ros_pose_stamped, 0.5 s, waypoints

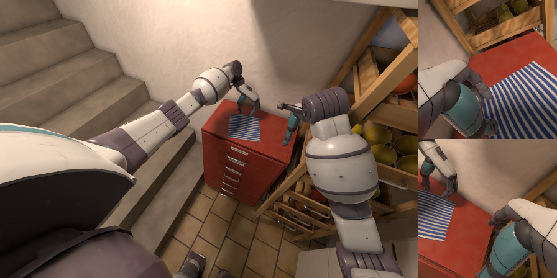R 640 -55 319, 0 0 -100, 100 0 0, 119, tips 21 -14 152, 30 130 154, 6 130 155. L 821 174 184, -8 -3 -100, -27 96 -1, 43, tips 21 -26 153, 30 -89 155, 5 -90 155. Camera 94 36 812, 55 29 -78, 47 -88 0
right_pose: {position: {x: 0.6402, y: -0.0548, z: 0.3189}, orientation: {x: -0.707, y: -0.707, z: 0.000, w: 0.000}}
right_gripper: {position: 0.1190}
right_thumb: {thumb_x: 0.0213, thumb_y: -0.0135, thumb_z: 0.1519}
right_index: {index_x: 0.0300, index_y: 0.1296, index_z: 0.1536}
right_middle: {middle_x: 0.0057, middle_y: 0.1302, middle_z: 0.1545}
left_pose: {position: {x: 0.8212, y: 0.1738, z: 0.1838}, orientation: {x: 0.136, y: -0.990, z: 0.011, w: 0.042}}
left_gripper: {position: 0.0429}
left_thumb: {thumb_x: 0.0211, thumb_y: -0.0263, thumb_z: 0.1530}
left_index: {index_x: 0.0301, index_y: -0.0895, index_z: 0.1545}
left_middle: {middle_x: 0.0054, middle_y: -0.0897, middle_z: 0.1545}

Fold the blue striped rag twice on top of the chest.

right_pose: {position: {x: 0.6402, y: -0.0549, z: 0.3194}, orientation: {x: -0.707, y: -0.707, z: 0.000, w: 0.000}}
left_pose: {position: {x: 0.8235, y: 0.1775, z: 0.1488}, orientation: {x: 0.140, y: -0.989, z: 0.015, w: 0.041}}
left_thumb: {thumb_x: 0.0210, thumb_y: -0.0269, thumb_z: 0.1530}
left_index: {index_x: 0.0301, index_y: -0.0890, index_z: 0.1545}
left_middle: {middle_x: 0.0054, middle_y: -0.0896, middle_z: 0.1546}
